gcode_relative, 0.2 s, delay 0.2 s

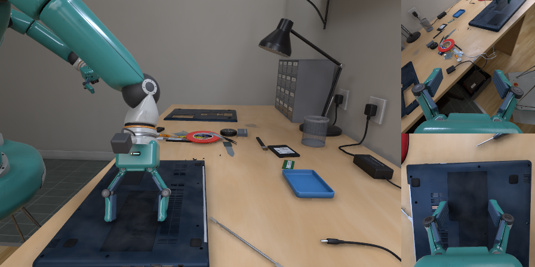R 293 -571 33, -29 -35 -89, -77 64 0, 79. L 497 90 197, 18 -87 -46, -95 -2 -32, 96. Camera 140 -926 300, 62 73 -29, 76 -65 0

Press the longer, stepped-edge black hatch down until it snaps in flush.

T1 G91 G1 X0.5 Y-0.1 Z3.5 A0.0 B0.0 C0.0 S93.8
